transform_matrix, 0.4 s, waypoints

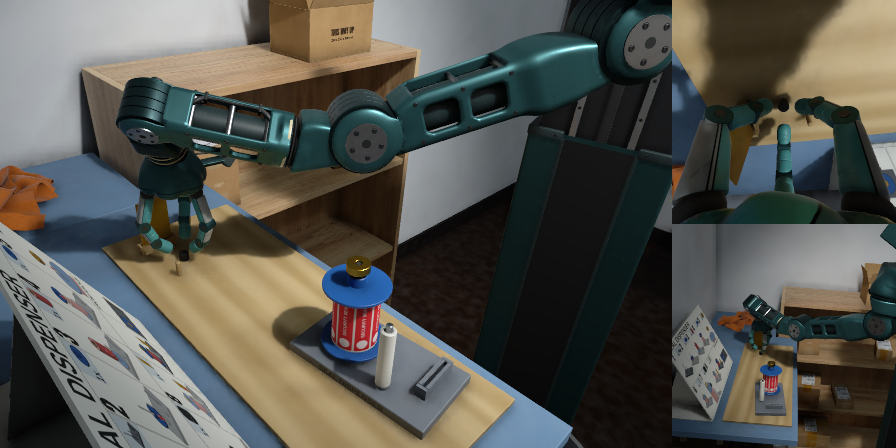R 404 -486 906, -1 0 -100, 77 64 0, 31, tips 0 -24 152, 21 12 152, -20 12 152. Camera 827 84 1344, -72 -48 -51, -57 82 4
matrix: -0.642 0.767 -0.005 0.404 0.767 0.642 0.001 -0.486 0.004 -0.004 -1.000 0.906; gripper: 0.031; thumb: 0.000 -0.024 0.152; index: 0.021 0.012 0.152; middle: -0.020 0.012 0.152

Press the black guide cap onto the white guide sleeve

matrix: -0.642 0.767 0.001 0.404 0.767 0.642 -0.004 -0.486 -0.004 -0.002 -1.000 0.883; gripper: 0.023; thumb: 0.000 -0.020 0.152; index: 0.017 0.010 0.152; middle: -0.016 0.010 0.152
